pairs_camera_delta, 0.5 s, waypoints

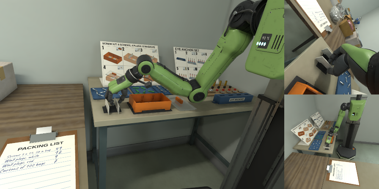R -121 32 730, -19 69 70, -94 7 -33, 18, tips 15 30 124, 24 63 126, 6 63 125, -10 40 66. Base. Camera 1156, 11 -92 -37

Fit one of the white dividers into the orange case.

position x=+0 y=+3 z=+1 rotation rx=+0.5 ry=+0.0 rz=+0.7 grip=-10 thumb thumb_x=+0 thumb_y=+4 thumb_z=+0 index index_x=+0 index_y=-7 index_z=+0 middle middle_x=+0 middle_y=-5 middle_z=+0 ring ring_x=+0 ring_y=+0 ring_z=+0 | base forward=+0 left=+0 turn_left=+0.0
